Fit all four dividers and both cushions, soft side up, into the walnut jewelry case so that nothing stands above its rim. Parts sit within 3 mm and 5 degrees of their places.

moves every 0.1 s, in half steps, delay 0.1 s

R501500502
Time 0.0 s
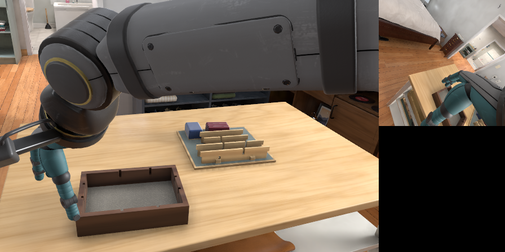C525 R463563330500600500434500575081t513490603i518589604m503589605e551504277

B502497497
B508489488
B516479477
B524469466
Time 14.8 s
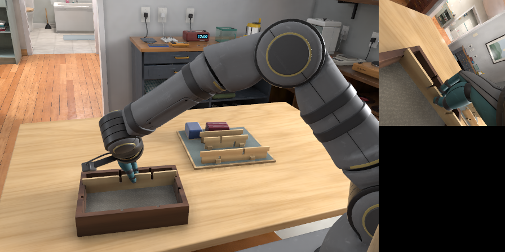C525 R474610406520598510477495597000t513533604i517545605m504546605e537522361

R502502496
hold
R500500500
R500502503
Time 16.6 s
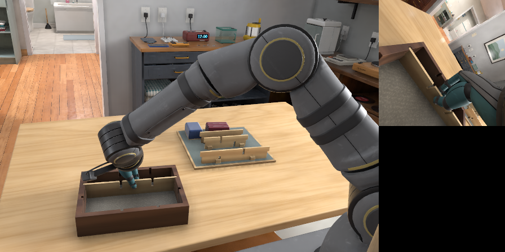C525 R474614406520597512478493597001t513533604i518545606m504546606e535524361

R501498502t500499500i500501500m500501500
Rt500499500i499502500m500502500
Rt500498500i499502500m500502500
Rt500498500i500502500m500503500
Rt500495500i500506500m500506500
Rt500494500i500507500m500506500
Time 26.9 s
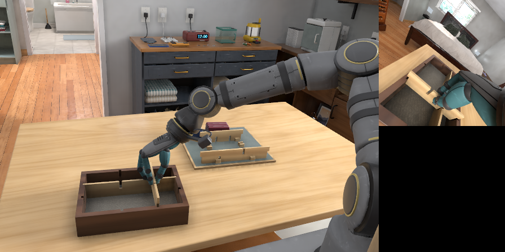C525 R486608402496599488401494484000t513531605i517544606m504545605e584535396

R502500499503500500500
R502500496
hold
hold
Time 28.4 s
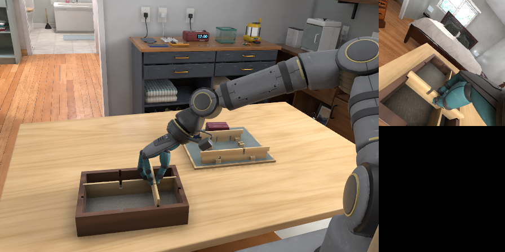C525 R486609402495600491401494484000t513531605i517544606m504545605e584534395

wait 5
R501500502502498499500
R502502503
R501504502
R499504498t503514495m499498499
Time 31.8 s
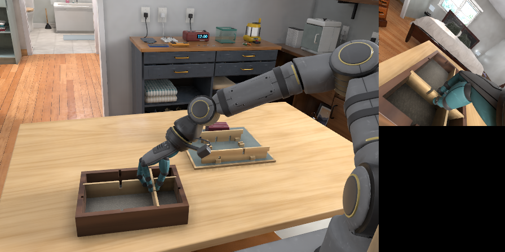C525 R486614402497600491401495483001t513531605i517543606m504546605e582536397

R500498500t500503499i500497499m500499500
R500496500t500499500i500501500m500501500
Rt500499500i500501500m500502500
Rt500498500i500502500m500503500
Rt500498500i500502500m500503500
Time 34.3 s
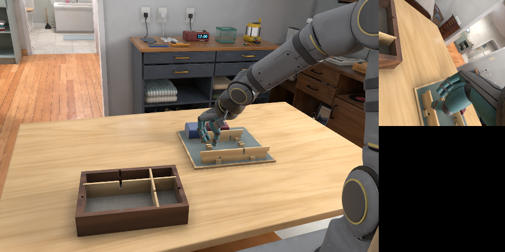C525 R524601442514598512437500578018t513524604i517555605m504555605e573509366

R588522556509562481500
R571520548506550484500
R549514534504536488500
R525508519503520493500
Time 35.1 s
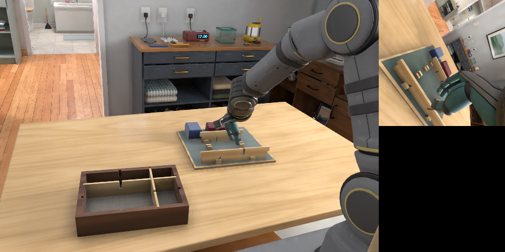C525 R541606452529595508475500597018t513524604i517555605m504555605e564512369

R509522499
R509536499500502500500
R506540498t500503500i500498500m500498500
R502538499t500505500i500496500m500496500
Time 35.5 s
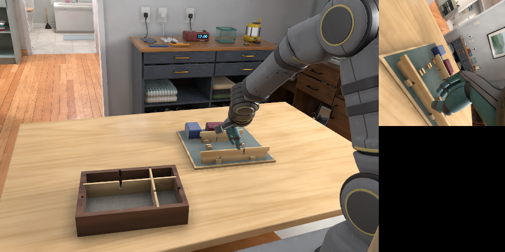C525 R542610452529595508475500597018t513524604i517555605m504555605e563513370

R502530499t500505500i500496500m500496500
R502518499t500505500i500495500m500495500
R502508499t500504500i500495500m500495500
Rt500504500i500495500m500495500
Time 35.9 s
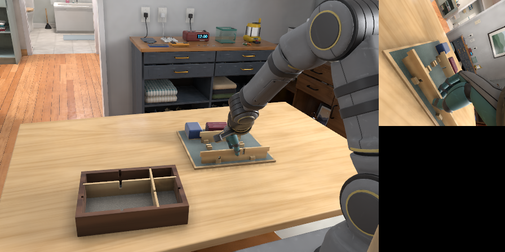C525 R542615452529595507476500597008t513529604i517550605m504550605e560515372

Rt500504500i500495500m500495500
Ri500495500m500495500
Rt500503499i500498499m500499499
R501496502t501509497i500496498m500499499
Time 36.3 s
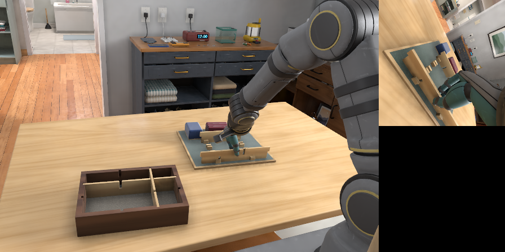C525 R542615452529595508475500597002t513531605i518546606m504545606e560515372

R501490502t502514494i500493496m500497497
R501476502t502514495
R500466500i499491496m500495497
R500452500
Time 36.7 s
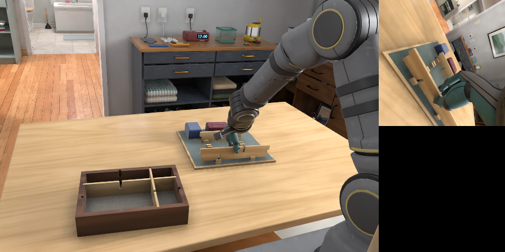C525 R542612452529595508475500597000t513533604i518546605m503546605e561514371

R501442502t501513495
R501442502
R502454503
R501472502
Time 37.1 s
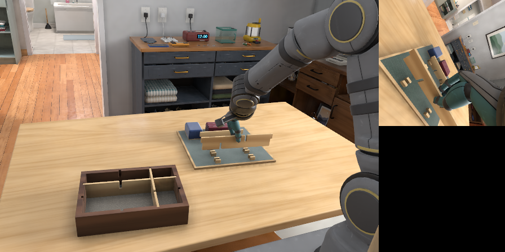C525 R542603452529595508475500597000t513533604i518546605m503546605e565511367

hold
hold
hold
R490498497500488500500
R480496492500474500500
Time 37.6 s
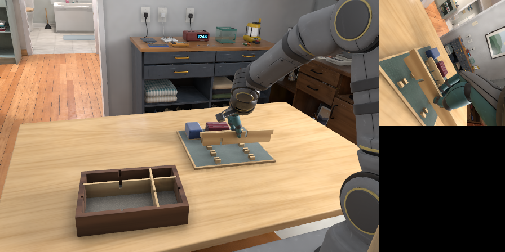C525 R542601452529595508475500597000t513533604i518546605m503546605e566510366

R462492485500456500500
R451490478500442500500
R442490473500432500500
R439492469498426501500
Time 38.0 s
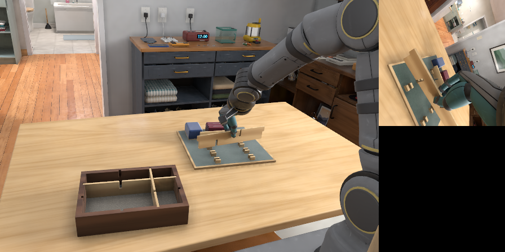C525 R536600450527595514454500589000t513533604i518546605m503546605e568509364

R440492466498424501500
R440492464498422501500
R440490459501420502500
R442490455500420503500
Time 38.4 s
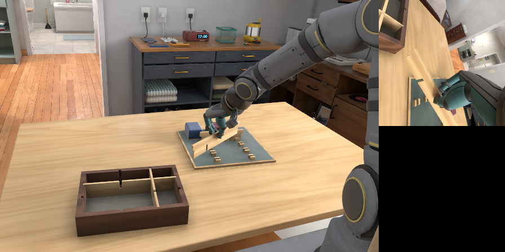C525 R526599445520595523422501563000t513533604i518546605m503546605e576509366

R446490450500420503500
R449490445500420503500
R451492441500420503500
R452494438498422504500
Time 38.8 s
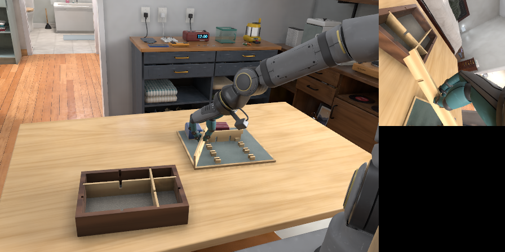C525 R514597435505595530401501512000t513533604i518546605m503546605e592516375

R452496436497422502500
R453498433498420501500
R451498434498420501500
R451500437498420501500
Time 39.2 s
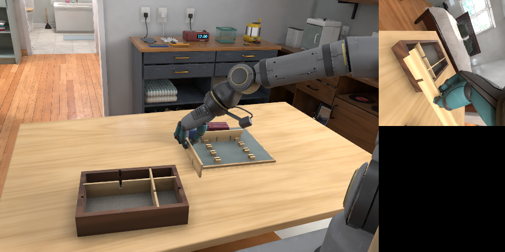C525 R505596423489595528407500464000t513533604i518546605m503546605e600528386

R450502442498422501500
R450504447498422501500
R447504449500422500500
R447506452500422500500
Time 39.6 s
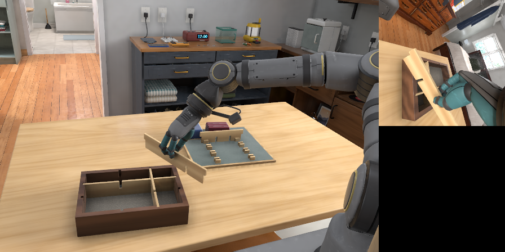C525 R495596412476595519435499424000t513533604i518546605m503546605e594540397

R445508453500422500500
R446510455500424500500
R446510455500426500500
R450510457500430500500
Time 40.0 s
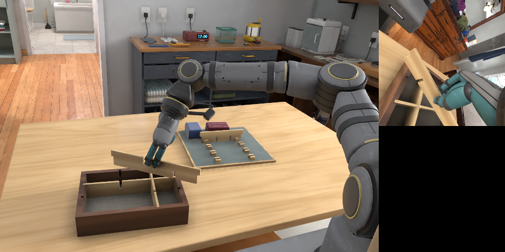C525 R485598403470595506479499402000t513533604i518546605m503546605e577548403

R459512463500440500500
R469516470500454500500
R482516481500472500500
R490514490500486500500
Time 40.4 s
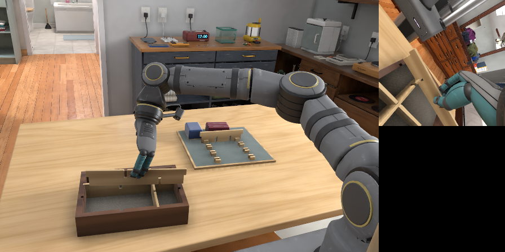C525 R477600395470595494517499402000t513533604i518546605m503546605e559554402

R498506497500494500500
R500502500
hold
hold
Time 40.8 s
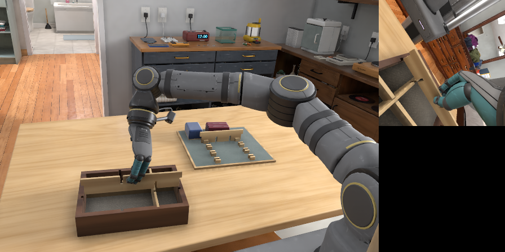C525 R476602394471595491524499403000t513533604i518546605m503546605e556555401

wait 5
Rt500513495m501495498
R501498502
hold
hold
R503498500
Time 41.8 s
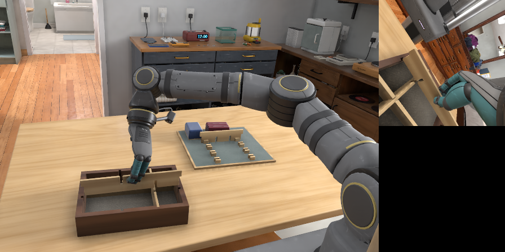C525 R476602394471595492524499403000t512533604i518546605m504546605e556555401

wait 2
R499502498498502501500
R498506497495502503500
hold
R502504499
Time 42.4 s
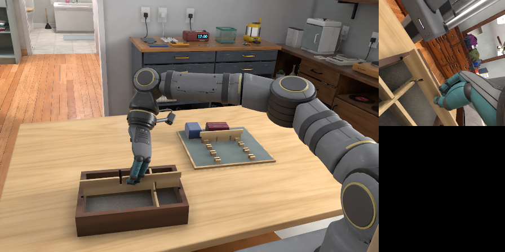C525 R476603394470595490523497403000t512533604i518546605m504546605e556555401

R502508499
R500516500
R500520500
R501520502
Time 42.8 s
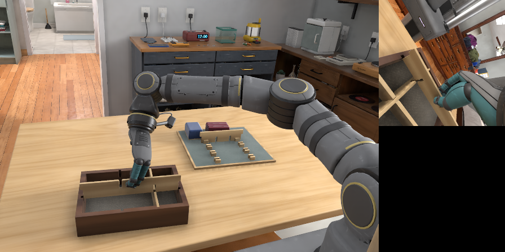C525 R475605393469595490523497403000t512533604i518546605m504546605e556556402

R501516502500502503500
R500514500
R502508499
R503504500
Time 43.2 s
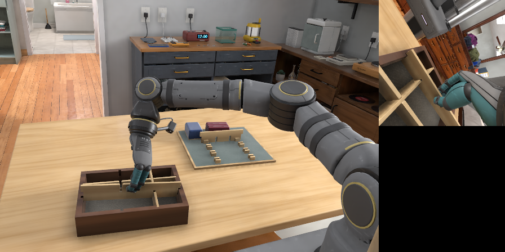C525 R475608394468594490523497403000t512533604i518546605m504546605e557558402

R503502500
R503502500500500497500
R502502499
R500502500
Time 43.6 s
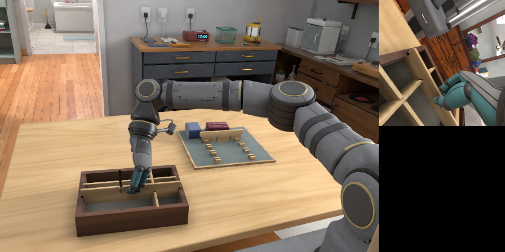C525 R476609393469595490523497403000t512533604i518546605m504546605e557558402

hold
R500500500t502513496
hold
hold
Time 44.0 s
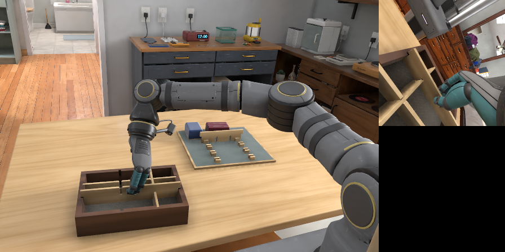C525 R475609393470595490523497403000t513533604i518546605m504546605e557558402

hold
R502500499
hold
R500502497
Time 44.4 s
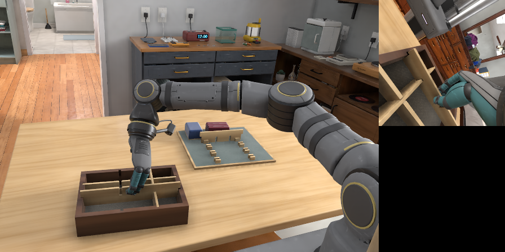C525 R475609393470595490523497403000t513533605i518546605m504546605e557558402

R498502501
hold
R499502506
R501502504500500503500
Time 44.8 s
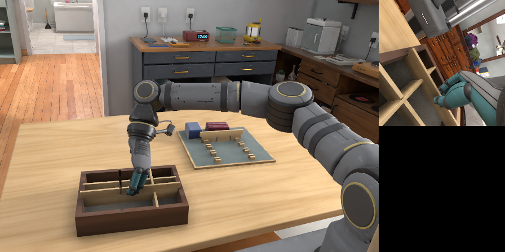C525 R475610393470595490523497403000t513533605i518546605m504546605e556559402

R502502503
R504502502
hold
R504500499
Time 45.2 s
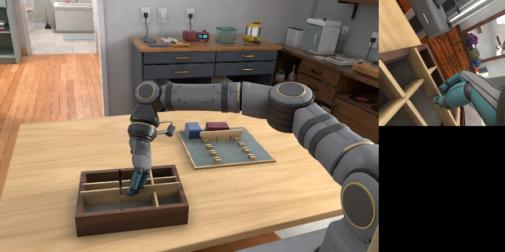C525 R475610394469594490523497403000t513533605i518546605m504546605e557559402

R505500497
R502500496
R500500497
hold
R500502500
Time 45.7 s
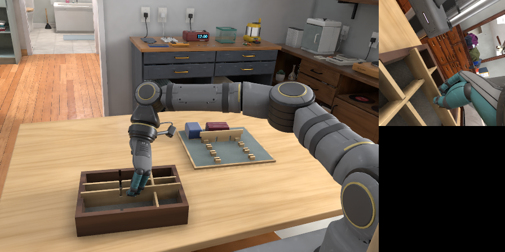C525 R475611393468594490522497403000t513532605i517545605m504546605e557559402

hold
hold
R501498502
hold
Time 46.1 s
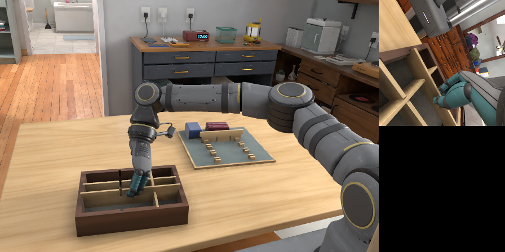C525 R475611393469594490523497403000t513533605i517545605m504546605e557559402

hold
hold
R502504499506502501500e507504503
R502510499510502503500
R502512499
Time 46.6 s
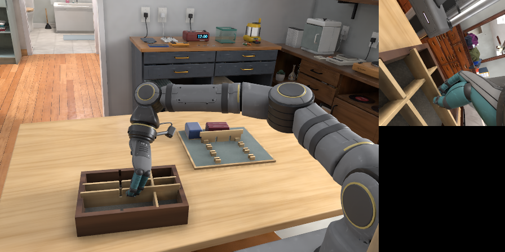C525 R475611393468594491522498403000t513533605i517545605m504546605e557559402

R502512499504500502500
R503510500
R502510499
Rt502514494i499492497m500496498
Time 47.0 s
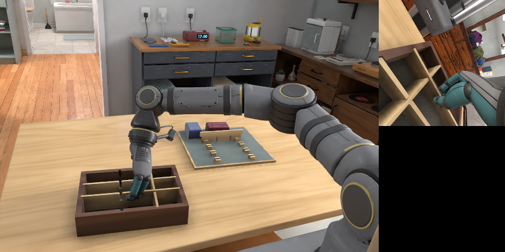C525 R475614393467594494522502402000t513533605i517545605m504546605e558560403

Rt501511496i500494498m500497499
R501498502t500504499i500498500m500499500
R501496502t500499500i500501500m500501500
Rt500499500i500501500m500501500
Rt500498500i500502500m500502500
